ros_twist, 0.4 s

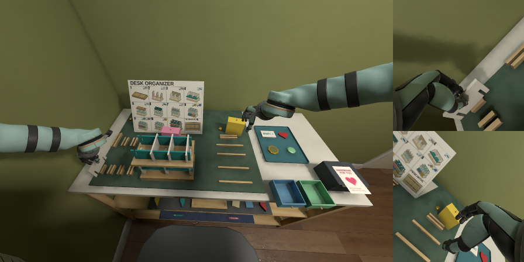R 527 -191 1021, 0 9 -100, 100 0 0, 50, tips 13 8 105, 18 70 106, 3 70 106. L 400 470 890, 0 -1 -100, 0 -100 1, 1, tips 13 -31 104, 18 -45 105, 3 -45 106. Base. Camera 119 4 1413, 68 3 -74, 4 -100 0

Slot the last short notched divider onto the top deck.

right_twist: {linear: {x: 0.000, y: 0.000, z: 0.000}, angular: {x: 0.00, y: 0.00, z: 0.00}}
right_gripper: {position: 0.050}
right_thumb: {thumb_x: 0.000, thumb_y: 0.000, thumb_z: 0.000}
right_index: {index_x: 0.000, index_y: 0.000, index_z: 0.000}
right_middle: {middle_x: 0.000, middle_y: 0.000, middle_z: 0.000}
left_twist: {linear: {x: 0.001, y: -0.111, z: 0.129}, angular: {x: 0.00, y: 0.00, z: 0.00}}
left_gripper: {position: 0.000}
left_thumb: {thumb_x: 0.000, thumb_y: 0.000, thumb_z: 0.000}
left_index: {index_x: 0.000, index_y: 0.000, index_z: 0.000}
left_middle: {middle_x: 0.000, middle_y: 0.000, middle_z: 0.000}
cmd_vel: {linear: {x: 0.000, y: 0.000}, angular: {z: 0.000}}
